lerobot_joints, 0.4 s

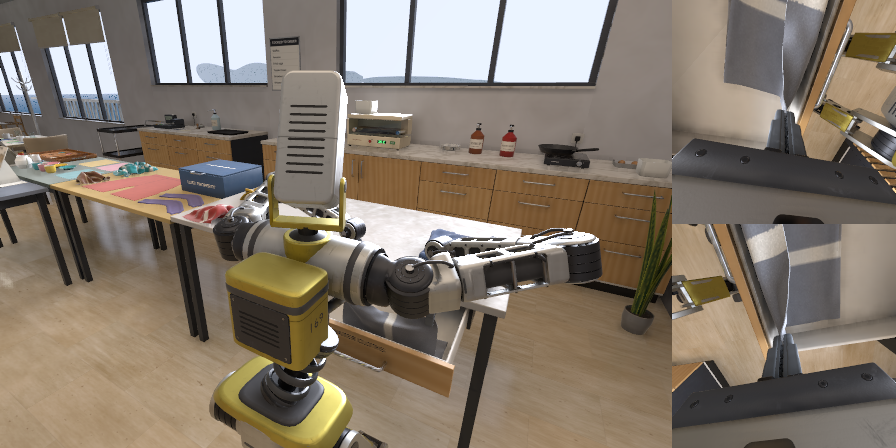R joints 114 60 -125 135 -87 73 -19, 295 -217 863, -7 0 -100, 100 -1 -7, 2. L joints 101 21 -107 121 -84 73 7, 298 32 863, -7 0 -100, -100 1 7, 2. Torso joints 350. Base. Camera -496 -367 1448, 81 45 -37, 49 -87 1
{"right_j1.pos": 114.3, "right_j2.pos": 59.6, "right_j3.pos": -125.1, "right_j4.pos": 134.9, "right_j5.pos": -87.1, "right_j6.pos": 73.2, "right_j7.pos": -18.9, "right_grip.pos": 2, "left_j1.pos": 101.0, "left_j2.pos": 20.6, "left_j3.pos": -107.3, "left_j4.pos": 120.6, "left_j5.pos": -83.8, "left_j6.pos": 72.7, "left_j7.pos": 6.6, "left_grip.pos": 2, "t1.pos": 350.4, "forward.pos": 0.0, "left.pos": 0.0, "turn_left.pos": 0.0}

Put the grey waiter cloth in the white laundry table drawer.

{"right_j1.pos": 107.5, "right_j2.pos": 57.1, "right_j3.pos": -122.8, "right_j4.pos": 128.4, "right_j5.pos": -88.4, "right_j6.pos": 72.2, "right_j7.pos": -22.1, "right_grip.pos": 0, "left_j1.pos": 97.7, "left_j2.pos": 20.2, "left_j3.pos": -109.1, "left_j4.pos": 114.9, "left_j5.pos": -84.9, "left_j6.pos": 71.6, "left_j7.pos": 1.5, "left_grip.pos": 0, "t1.pos": 351.8, "forward.pos": -0.1, "left.pos": 0.0, "turn_left.pos": 0.0}
